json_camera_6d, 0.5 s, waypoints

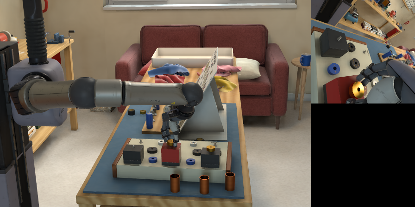R 49 116 1525, 3 95 32, -46 -27 84, 34, tips 12 16 105, 20 62 106, 6 63 106, -9 34 55. Base. Camera 718, -3 -95 -31
{"arm": {"position": [0.049, 0.116, 1.525], "rotation": [-0.887, 0.170, -0.429, -0.461, -0.275, 0.844], "gripper": 0.034, "thumb": [0.012, 0.016, 0.105], "index": [0.020, 0.062, 0.106], "middle": [0.006, 0.063, 0.106], "ring": [-0.009, 0.034, 0.055]}, "base": [0.000, 0.000, 0.000]}

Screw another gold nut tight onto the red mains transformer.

{"arm": {"position": [0.048, 0.116, 1.525], "rotation": [-0.885, 0.169, -0.433, -0.464, -0.269, 0.844], "gripper": 0.022, "thumb": [0.012, 0.022, 0.105], "index": [0.020, 0.056, 0.106], "middle": [0.006, 0.057, 0.106], "ring": [-0.009, 0.034, 0.055]}, "base": [0.000, 0.000, 0.000]}
